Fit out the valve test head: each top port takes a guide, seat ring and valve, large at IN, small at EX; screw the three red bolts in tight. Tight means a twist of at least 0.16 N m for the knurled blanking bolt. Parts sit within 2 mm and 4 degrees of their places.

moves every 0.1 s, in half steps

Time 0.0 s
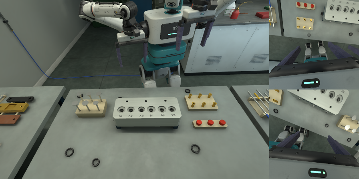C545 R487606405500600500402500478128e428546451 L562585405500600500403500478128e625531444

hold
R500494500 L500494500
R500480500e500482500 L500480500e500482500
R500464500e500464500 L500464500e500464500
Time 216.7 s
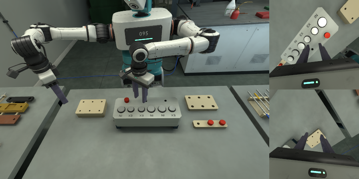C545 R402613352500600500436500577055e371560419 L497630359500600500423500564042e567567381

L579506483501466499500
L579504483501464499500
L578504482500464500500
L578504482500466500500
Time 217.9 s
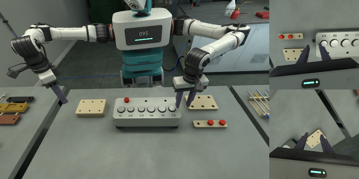C545 R402613352500600500436500577055e371560419 L549632347500600500401500489042e605568394

L576516483500464500500
L573526483500464500500
L570532483500466500500
L569536484499466499500
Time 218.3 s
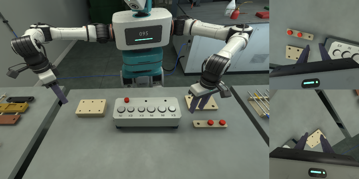C545 R402613352500600500436500577055e371560419 L565638343499600500407500463042e613571400

L569536484499466499500
L569536484500466500500
L570536483500464500500
L569536484500464500500
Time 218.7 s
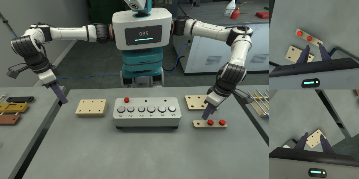C545 R402613352500600500436500577055e371560419 L580646340499600500421500439042e618575404

L554538489499470499500
L534538493499476499500
L516526497500486500500
hold
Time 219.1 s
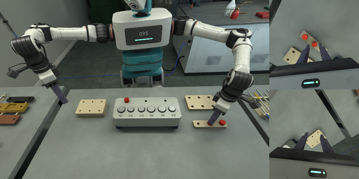C545 R402613352500600500436500577055e371560419 L587653339499600500430500428042e620578406

hold
hold
hold
L500500500
L500506500
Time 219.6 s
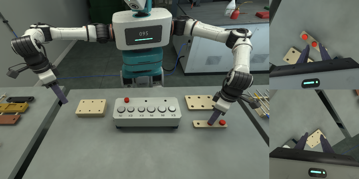C545 R402613352500600500436500577055e371560419 L587653339499600500430500428042e620578406

L499524499
L499538499
L499540499
L500532500
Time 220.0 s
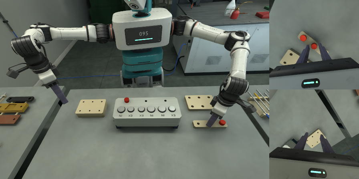C545 R402613352500600500436500577055e371560419 L586660338500600500430500428042e619581405

L500516500
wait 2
L501500501500500500460
L500500500500500500460
L500500500500500500460
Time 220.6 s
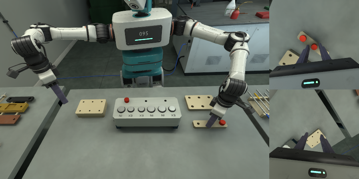C545 R402613352500600500436500577055e371560419 L586662338500600500430500428042e619582405

hold
L500500500500500500474
hold
L500490500e500490500
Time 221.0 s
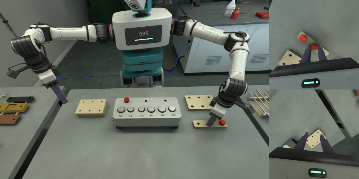C545 R402613352500600500436500577055e371560419 L586662338500600500430500428025e619582405

L500470500500498500500e500480497
L487450504500490500500
L458440513501478499500
L431434519500468500500
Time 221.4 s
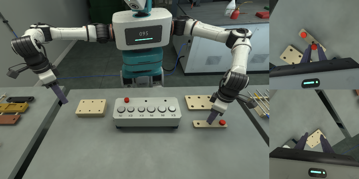C545 R402613352500600500436500577055e371560419 L584654339500600500434500424025e619577405

L419436524500464500500
L416440524500462500500
L415442522501462501500
L416442524501462501500
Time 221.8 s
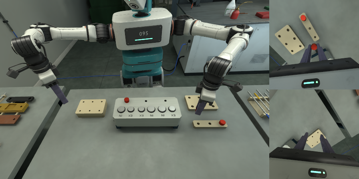C545 R402613352500600500436500577055e371560419 L564639345500600500461500408025e614572401

L415444525500464500500
L411454526500464500500
L405472526501462501500e448474466
L401488527501462501500
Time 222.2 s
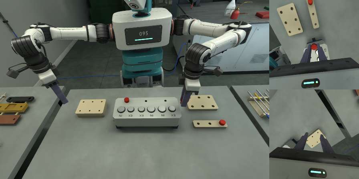C545 R402613352500600500436500577055e371560419 L545629350500600500488500401025e605566394

L399496528501462501500
L399500528500462500500
L399500528500464500500
L399500531500464503500
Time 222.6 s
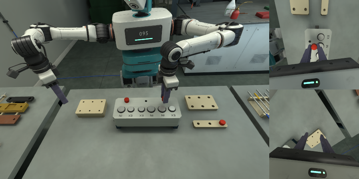C545 R402613352500600500436500577055e371560419 L522629356501600500516500401025e590564387

L401500530500462503500
L412506525499466501500
L437518516499474501500
L465524509499482501500
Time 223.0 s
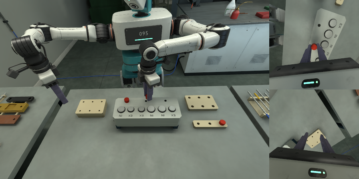C545 R402613352500600500436500577055e371560419 L504630362500600500540500408025e576563382

L487516504501490501500
hold
L500500500500500500500
hold
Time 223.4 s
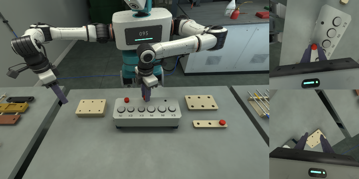C545 R402613352500600500436500577055e371560419 L502632362500600500544500410025e575564382

L500502500
L500506500
L501512499
L501512499
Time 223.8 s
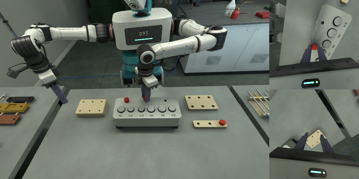C545 R402613352500600500436500577055e371560419 L502634362500600500544500410025e574565382

L500510500
hold
hold
L500502500500546500500
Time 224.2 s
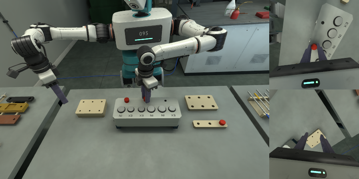C545 R402613352500600500436500577055e371560419 L502635362500600500544500410025e575566382

L500502500500590500500
L500502500500606500500
L500502500500606500500
L500502500500606500500
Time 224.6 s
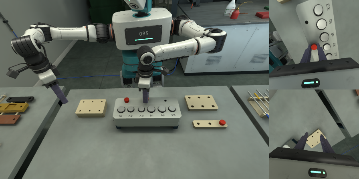C545 R402613352500600500436500577055e371560419 L502635362500600500472500404025e575567382

L500502500500608500500
L500502500500608500500
L499502499500608500500
L499502499500606500500e500500500
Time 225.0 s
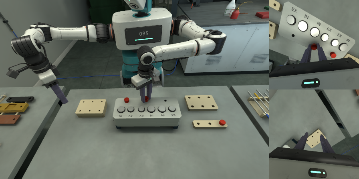C545 R402613352500600500436500577055e371560419 L502635362500600500411500455025e575569382

L499502499500606500500
L499502499500608500500
L499502499500608500500
L499502499500606500500
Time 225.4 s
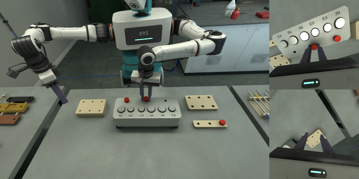C545 R402613352500600500436500577055e371560419 L502635362500600500406500533025e575570381

L499502499500606500500
L499502499500608500500
L499502499500600500500
L499502499500562500500
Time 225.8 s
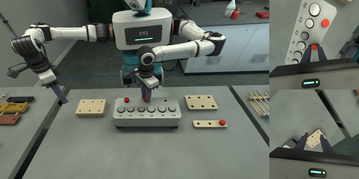C545 R402613352500600500436500577055e371560419 L502635362500600500457500590025e575571381

L499502499500522500500
hold
hold
L500500500500500500500
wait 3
L500500500500500500510
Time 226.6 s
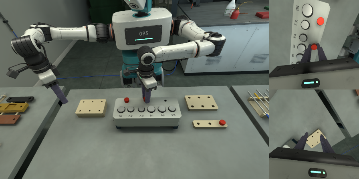C545 R402613352500600500436500577055e371560419 L502635362500600500467500594025e575571381

hold
hold
hold
L500500500500496500500
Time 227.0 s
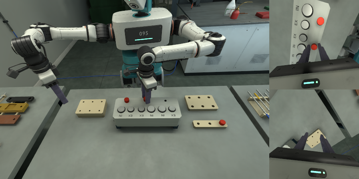C545 R402613352500600500436500577055e371560419 L502635362500600500467500594035e575571381

L499500499500462500500
L499502499500418500500
L499502501500396500500
L500500500500390500500
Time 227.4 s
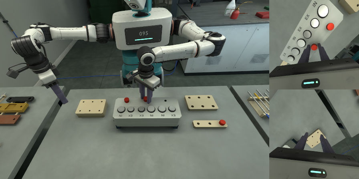C545 R402613352500600500436500577055e371560419 L502635362500600500432500573035e575571381

L500500500500390500500
L500500500500390500500
L500500500500390500500
L500500500500390500500
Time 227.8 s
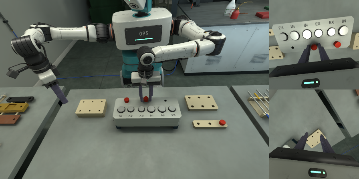C545 R402613352500600500436500577055e371560419 L502635362500600500401500489035e575570381

L500500500500390500500
L500500500500390500500
L500500500500390500500
L500500500500390500500e501488501
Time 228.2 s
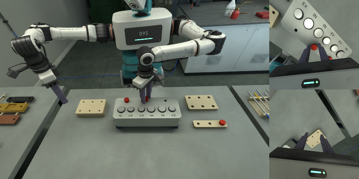C545 R402613352500600500436500577055e371560419 L502635362500600500434500425035e574569381

L500500500499390501500
L500500500499390501500
L500500500500390500500
L500500500500390500500
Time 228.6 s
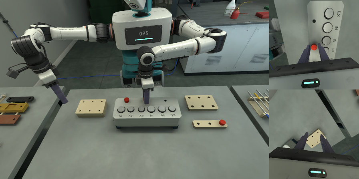C545 R402613352500600500436500577055e371560419 L502635362500600500521500402035e575567382

L500500500500392500500
L500500500500392500500
L500500500500390500500
L500500500500390500500
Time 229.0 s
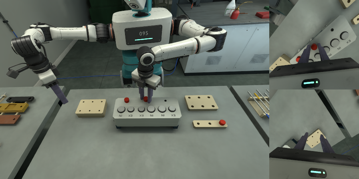C545 R402613352500600500436500577055e371560419 L502635362500600500586500449035e574566382

L500500500500390500500
L500500500500390500500e500484503
L500500500500390500500
L500498500500390500500
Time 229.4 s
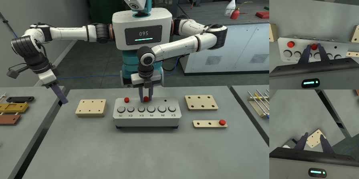C545 R402613352500600500436500577055e371560419 L502635362500600500595500530035e574563382

L500498500500390500500
L500500500500390500500
L500502500500390500500
L500500500500394500500
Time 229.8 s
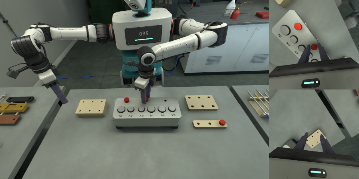C545 R402613352500600500436500577055e371560419 L502635362500600500551500586035e574560383

L500498500500428500500
L500500500501472499500
hold
L500500500500500500500
